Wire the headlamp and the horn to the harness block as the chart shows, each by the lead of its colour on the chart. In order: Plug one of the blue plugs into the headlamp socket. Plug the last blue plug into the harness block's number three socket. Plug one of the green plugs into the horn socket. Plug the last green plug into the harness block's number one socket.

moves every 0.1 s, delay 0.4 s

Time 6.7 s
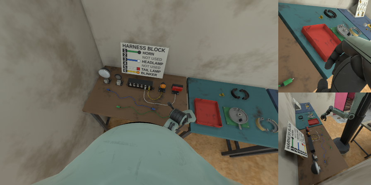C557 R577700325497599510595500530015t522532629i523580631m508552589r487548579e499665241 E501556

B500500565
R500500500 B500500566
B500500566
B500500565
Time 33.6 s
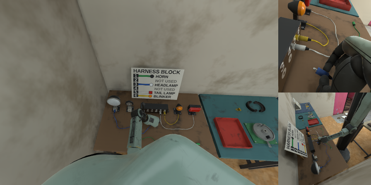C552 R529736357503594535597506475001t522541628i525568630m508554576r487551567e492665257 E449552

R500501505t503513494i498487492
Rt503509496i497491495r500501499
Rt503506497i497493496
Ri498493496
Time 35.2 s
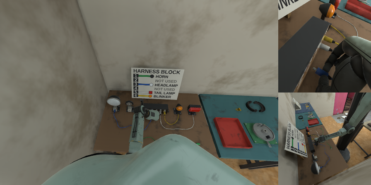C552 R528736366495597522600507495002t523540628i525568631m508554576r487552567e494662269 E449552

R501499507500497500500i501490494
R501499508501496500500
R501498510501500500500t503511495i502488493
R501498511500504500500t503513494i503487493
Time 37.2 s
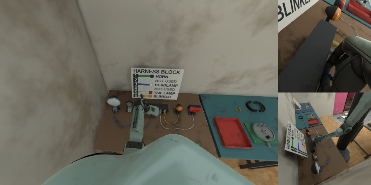C552 R528735373495598517599506492000t521541628i524568631m508554576r487552567e494659278 E449552

R499499502t501500500i500499500
Rt500499500i500501500
R499500501
R499498499t500499499i500501499
R499496495t500498500
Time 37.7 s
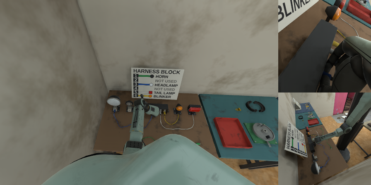C552 R528735373495598517600506492000t521541628i524568631m508554576r487552567e494659278 E449552

R499493489502500500500t500495500i499505499m500500501r500500501
R500490483505501500500t501492501i499511499m500499506r500498505
R500490478509501500500t501492502m500498509r500499506
R499490477512501499500t501496500i499505500m500498509r500499506
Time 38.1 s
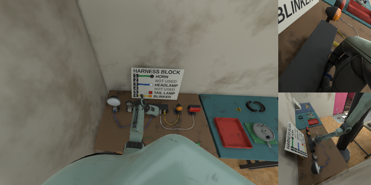C552 R528734372495598517600506492003t521540628i524570631m508554576r487552567e494659276 E449552

R500492482510501499500t501500499m500500507r500499506
R500495489506500499500r500498505
R500498495t500501500m500501503r500498504
hold
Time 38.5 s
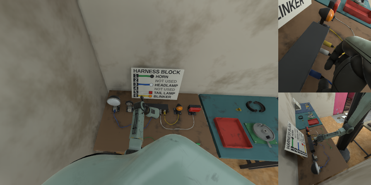C552 R528730365495596527599507492015t522531630i523580630m508552583r487551573e493664260 E449552

hold
hold
R500499500
Re500503500
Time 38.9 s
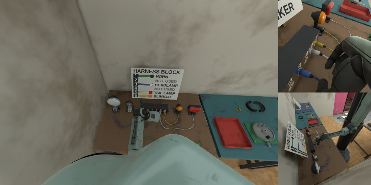C552 R528728361496594534600507493015t522532628i523580631m508552589r487548579e492666254 E449552

Re500508499
Re500512499
Re500514499
Re500514499
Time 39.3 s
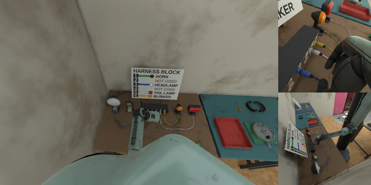C552 R528728361496594534600507493015t522532629i523580631m508552590r487548579e492666255 E449552

R500500500e500511500
Re500506500
hold
hold
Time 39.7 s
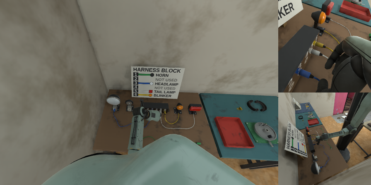C552 R528723361496594534599507493015t522532629i523580631m508552590r487548579e492666254 E449552

hold
R499500497500497500500
R498500495499493500500
R495500491498488499500
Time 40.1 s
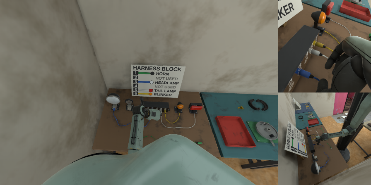C552 R528720361496594534599507493015t522532629i523580631m508552590r487548579e492666254 E449552

R493500488498484499500
R492500486498483499500
R492499486498482499500
R492499487498482499500
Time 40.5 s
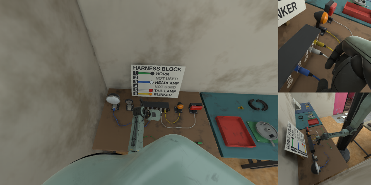C552 R527720359493594532600506503015t522532629i523580631m508552590r487548579e492666250 E449552

R492500487498482499500
R492500486498482498500
R492500486498482498500
R492500486498482498500
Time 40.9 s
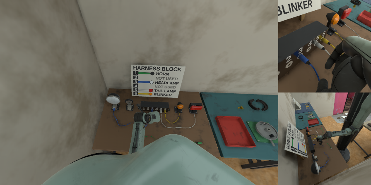C552 R523720353487596526595505530015t522532629i523580631m508552590r487548579e491667240 E449552

R491500487498482498500
R491499487499482498500
R491500486499482498500
R490500485499482498500
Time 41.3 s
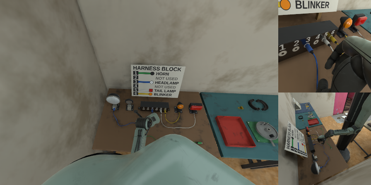C552 R520720346484597518583504555015t522532629i523580631m508552590r487548579e490667231 E449552

R488501483499482498500
R487503481499482498500
R486504479499482498500
R485506477499482497500
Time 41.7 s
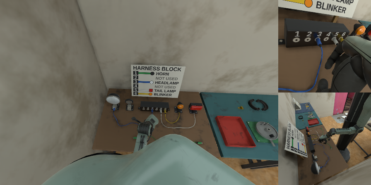C552 R515720340483598512565502576015t522532629i523580631m508552590r487548579e488666224 E449552

R484508476499482497500
R483508474500482498500
R482507474500483498500
R483507475500484498500
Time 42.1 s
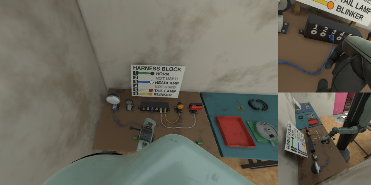C552 R509722330485599506541501591015t522532629i523580631m508552590r487548579e484664215 E449552

R485507478500485498500
R490505484500489499500
R495503490500494500500
R498502495
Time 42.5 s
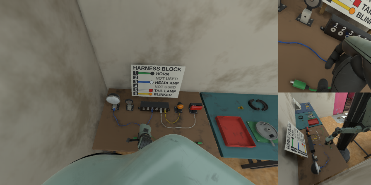C552 R502725319488599502516500599015t522532629i523580631m508552590r487548579e480662206 E449552

R499501499500499500500
hold
hold
R499504502500501500500
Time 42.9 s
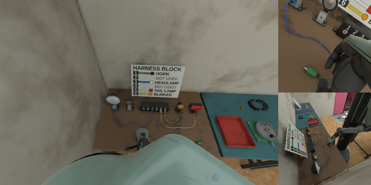C552 R499726314489599501505499600015t522532629i523580631m508552590r487548579e478660203 E449552

R497508505500502500500
R494513507499502500500
R493517507499502500500
R494516505
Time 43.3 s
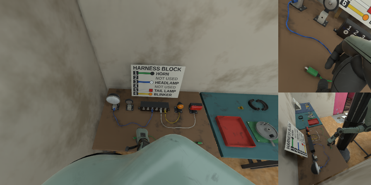C552 R499727314490599501505499600015t522532629i523580631m508552590r487548579e478660203 E449552

R495513501
R496509500
R498506500
hold
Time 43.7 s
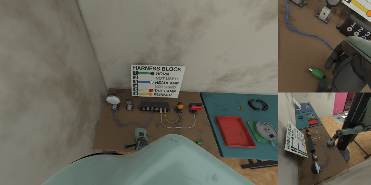C552 R496734316490599500507500600015t522532629i523580631m508552590r487548579e482661204 E449552

R500501500
hold
hold
Rt500503500i500497500
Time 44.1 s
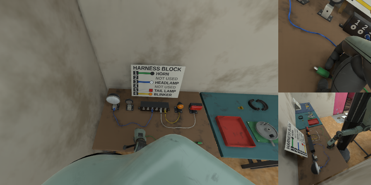C552 R495737317490599501507500600015t522532629i523580630m508552590r487548579e483661205 E449552

Rt500504500i500495500
Rt500504500
R500500500t500503500i500496500
Ri500496500
Rt500502500i500496500
Rt500502500i501496500
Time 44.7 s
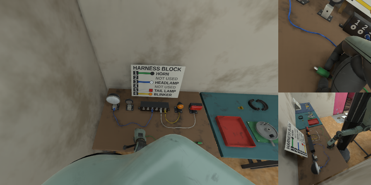C552 R495737317490599501507500600009t522536629i524576630m508552590r487548579e483661204 E449552

Rt500503500i501496500
Ri501496500
Rt500501499i500498499
Rt501507496i501494496m500500497r500501497
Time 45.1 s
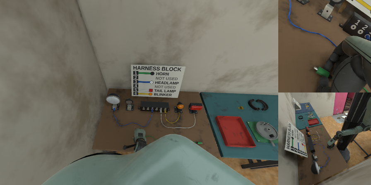C552 R495737317490599501507500600004t522539629i524572630m508552590r487548579e483661204 E449552

Rt502512493i502489493m500499496r500500496
Rt502514493i502488493
R499498501t502514494i502487494m500500496r500500497
R499496501m500500496r500500497
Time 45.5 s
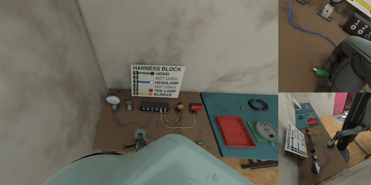C552 R495737317490599501507500600002t522540628i525569630m508553589r487548579e483661204 E449552

R500495500m500500496r500500497
R500493499m500500496r500501497
R501491499m500500496r500501497
R501490500
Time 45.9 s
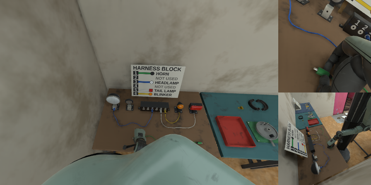C552 R495736317490599501507500600000t522541627i525568629m508552583r487549574e483661204 E449552

R501490500m500501497r500501497
R500491500
R500493500
R500496500m500501499r500502499
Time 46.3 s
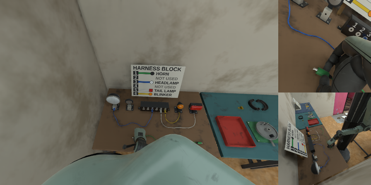C552 R495732317490599501507500600000t522541628i525568630m508552579r487549570e483661204 E449552

hold
hold
R499499505500504501500
R497497510499508502500
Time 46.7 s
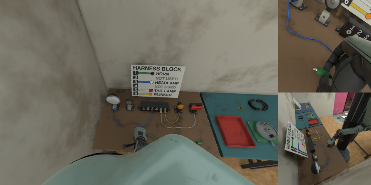C552 R495729317490599501507500600001t522541628i525568630m508553576r487551568e482661203 E449552

R496496517498512504500
R495495523498515505500
R494493524498517505500
R494493522498518504500
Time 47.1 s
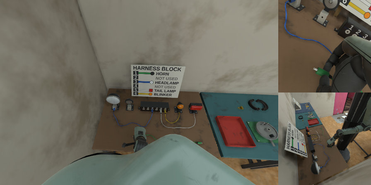C552 R495729318489599501512500599001t522541628i525568630m508554576r487552567e483661204 E449552

R493494520498519504500
R492494519499519504500
R492495518500518504500
R492496517500518503500
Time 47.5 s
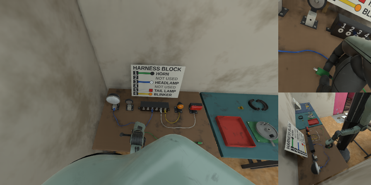C552 R492726328481598501538506592001t522541628i525568630m508554576r487552567e489664212 E449552

R492499515500518503500
R492500515501518503500
R492501516501519504500
R491503516501519504500
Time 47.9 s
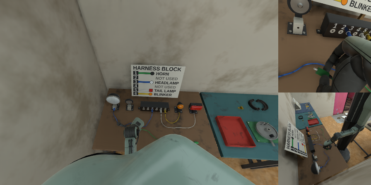C552 R488724336477597506559509580001t522541628i525568630m508554576r487552567e492665219 E449552

R491504517501518503500
R491505517501518503500
R492505516501518503500
R492505516502518503500
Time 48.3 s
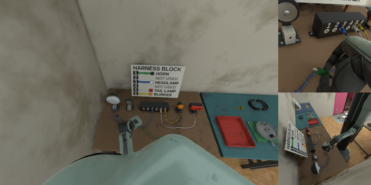C552 R485724343474596514579512560001t522541628i525568630m508554576r487552567e493667228 E449552

R491505517502518503500
R491505518502518503500
R492505518502519502500
R493506518502518502500
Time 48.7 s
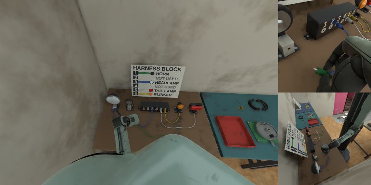C552 R480727352475594524593516533001t522541628i525568630m508554576r487552567e490667241 E449552

R495506520502516502500
R497506520502514502500
R499505516502510501500
R501503510501506500500
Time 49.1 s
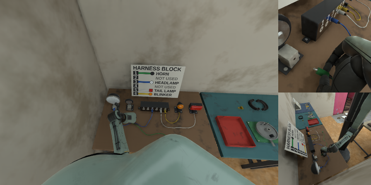C552 R477729360480592534598519506001t522541628i525568630m508554576r487552567e485665254 E449552

R501501504500503500500
hold
hold
hold
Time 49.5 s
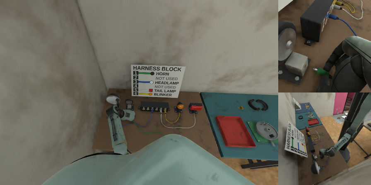C552 R476732367485591539597521490001t522541628i525568630m508554576r487552567e482663263 E449552

R500498502495499501500
R500497503489498502500
R500496504487497502500
R501497504487497501500
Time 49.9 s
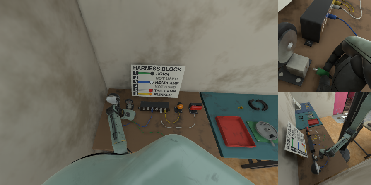C552 R476731368485591539597521489001t522541628i525568630m508554576r487552567e482663264 E449552

R501496504487498501500
R501496503488498501500
R501497504493498501500
R500499504
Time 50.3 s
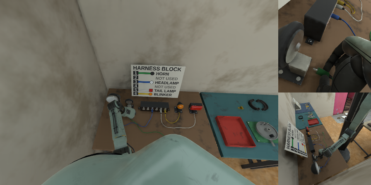C552 R476730368482595525597521490001t522541628i525568630m508554576r487552567e481661270 E449552

R500500504499500500500
R500499506
R500499507500501500500
R500499507500502500500
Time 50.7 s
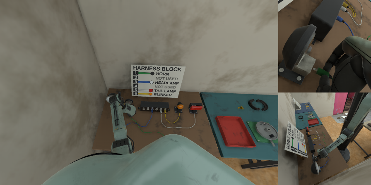C552 R477729369480597511597521489001t522541628i525568630m508554576r487552567e480657279 E449552

R500499509500503500500
R500499511500503500500
R499498511500502500500
R499499510500502500500
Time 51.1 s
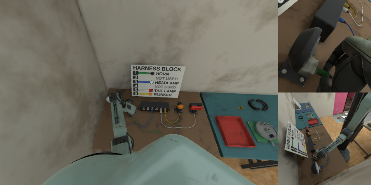C552 R477729371480598510597521488001t522541628i525568630m508554576r487552567e479656283 E449552

hold
hold
hold
R500499504t503506498i501493497
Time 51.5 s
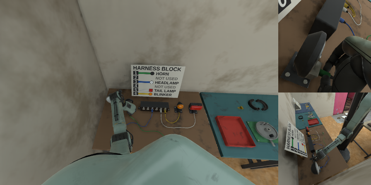C552 R476729374481598510596521484000t520542627i524569630m508554576r487552567e478653287 E449552

R499499502t500500499i500499500
Rt500499500i500501500
R499500501
R500498498t500499500i500500499
